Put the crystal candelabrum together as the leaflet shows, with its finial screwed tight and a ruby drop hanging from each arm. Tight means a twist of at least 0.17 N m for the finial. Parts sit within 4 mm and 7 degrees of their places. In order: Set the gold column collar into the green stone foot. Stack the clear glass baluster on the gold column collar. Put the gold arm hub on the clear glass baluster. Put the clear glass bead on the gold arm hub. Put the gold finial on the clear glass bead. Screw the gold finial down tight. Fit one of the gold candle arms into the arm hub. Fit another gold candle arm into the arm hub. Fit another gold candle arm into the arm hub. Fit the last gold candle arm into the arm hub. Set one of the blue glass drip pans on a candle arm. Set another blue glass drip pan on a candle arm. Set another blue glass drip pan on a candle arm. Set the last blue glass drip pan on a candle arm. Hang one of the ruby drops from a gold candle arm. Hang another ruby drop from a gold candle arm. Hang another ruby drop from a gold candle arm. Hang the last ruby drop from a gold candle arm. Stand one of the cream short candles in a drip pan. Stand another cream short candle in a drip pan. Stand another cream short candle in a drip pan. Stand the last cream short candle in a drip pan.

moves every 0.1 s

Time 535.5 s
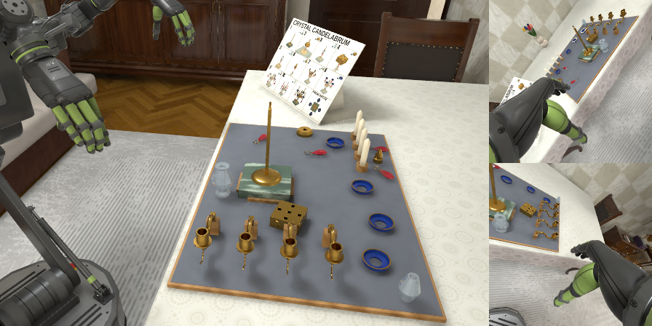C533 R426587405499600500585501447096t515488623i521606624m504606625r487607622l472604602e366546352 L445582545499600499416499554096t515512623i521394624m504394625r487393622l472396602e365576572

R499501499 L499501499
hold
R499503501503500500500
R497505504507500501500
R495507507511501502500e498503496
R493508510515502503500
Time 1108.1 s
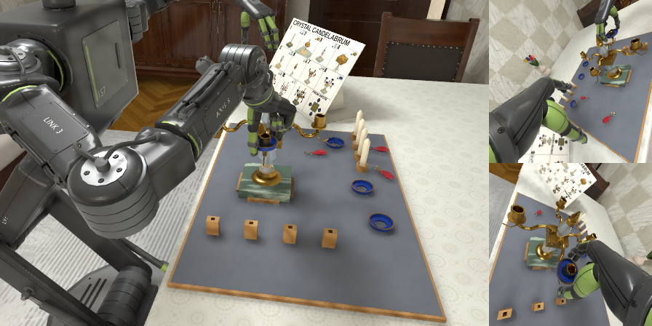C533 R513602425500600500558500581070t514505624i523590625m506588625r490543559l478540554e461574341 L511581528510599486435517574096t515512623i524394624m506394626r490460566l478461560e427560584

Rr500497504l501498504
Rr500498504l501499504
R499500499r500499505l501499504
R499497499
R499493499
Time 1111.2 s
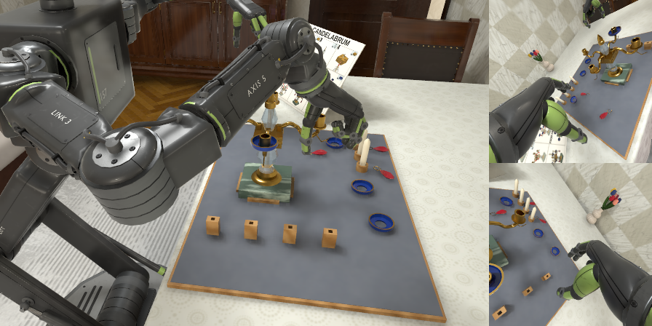C533 R541590402500600500593500536071t515504624i523590625m506589625r490540566l479539559e471566336 L504581531511599487428517567096t515512623i524394624m506394626r490460566l478461560e415560578

R500501497 B509472552
B507479539
B504489520
hold
hold
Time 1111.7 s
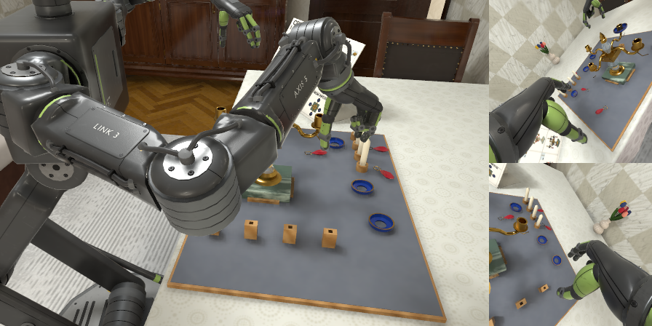C533 R549590408499600500589501546071t515504624i523590625m506589625r490540566l479539559e486566336 L497580531513599489421517558096t515512623i524394624m506394626r490460566l478461560e402560568

hold
R499501498500501500500
hold
hold
hold
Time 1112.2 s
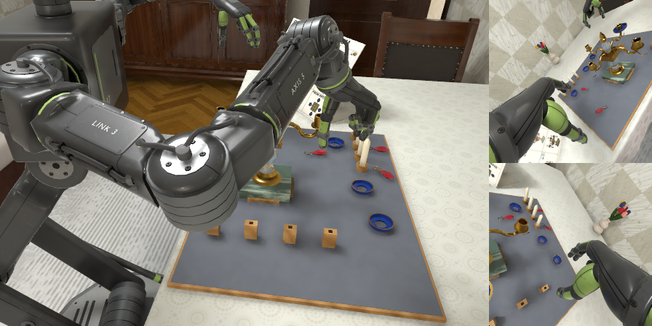C533 R548590408500600500589501545071t515504624i523590625m506589625r490540566l479539559e486566336 L497581532513599489421517559096t515512623i524394624m506394626r490460566l478461560e402560569

hold
hold
R502504499
R506508500500501500500
R511516501500502500500
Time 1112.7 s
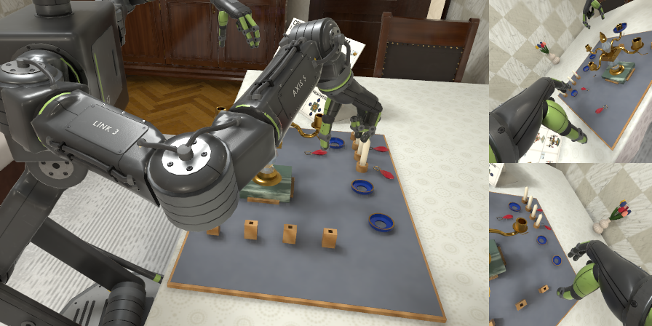C533 R550591408499600499589501545071t515504624i523590625m506589625r490540566l479539559e487567337 L497581532513599489421517558096t515512623i524394624m506394626r490460566l478461560e402560569

R516522502500503500500
R521528502500504500500
R523531504500505500500
R524531504500505499500
R524530504500504499500
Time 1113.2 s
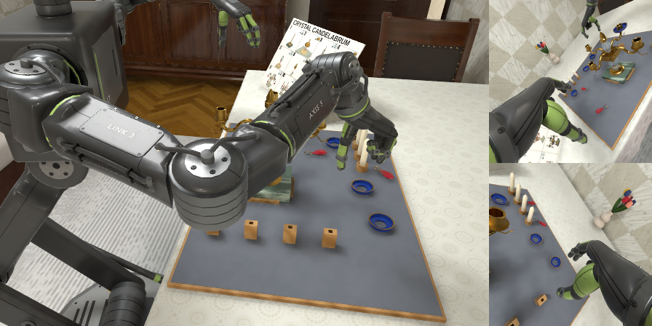C533 R561605410499600499592501538071t515504624i523590625m506589625r490540566l479539559e490573344 L497581532513599489421517559096t515512623i524394624m506394626r490460566l478461560e402560569

R524531503501504499500
R524533503501504499500
R523533504500504499500
R522532504500504499500
R519533505e506506522
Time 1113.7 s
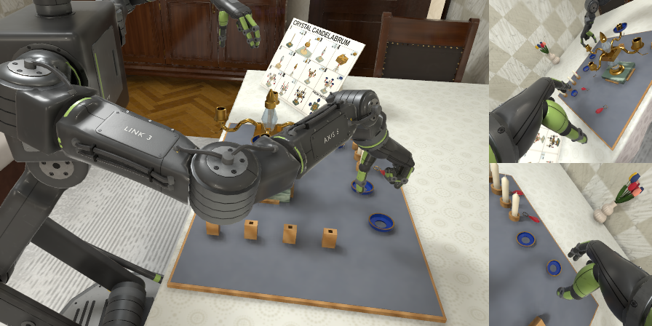C533 R574623413499600500595501531071t515504624i523590625m506589625r490540566l479539559e493580354 L497581532513599489421517559096t515512623i524394624m506394626r490460566l478461560e402560569

R517534505500501499500
R515532504500501499500
R512530503
R508520502
R504513502
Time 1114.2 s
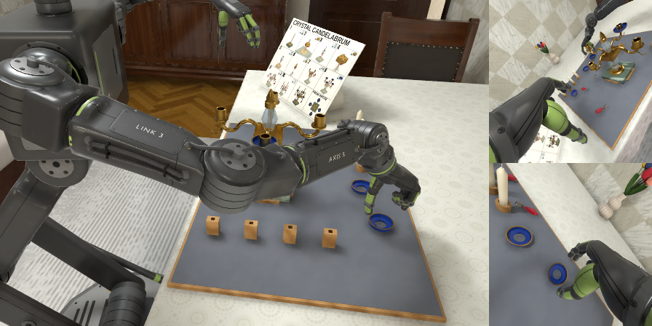C533 R582638415499600500595501530071t515504624i523590625m506589625r490540566l479539559e495585365 L497581532513599489421517559096t515512623i524394624m506394626r490460566l478461560e402559569

hold
hold
hold
hold
R499502499
R499504499
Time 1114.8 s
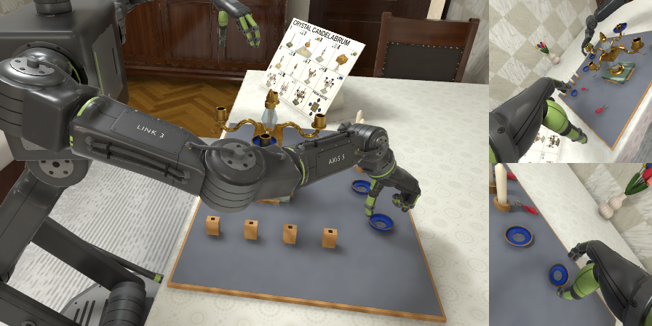C533 R582639416500600500595500530071t515504624i523590625m506589625r490540566l479539559e495585366 L497581532513599489421517559096t515512623i524394624m506394626r490460566l478461560e402559569

R499507499
R499510499
R499513499
R499515499
R499514499
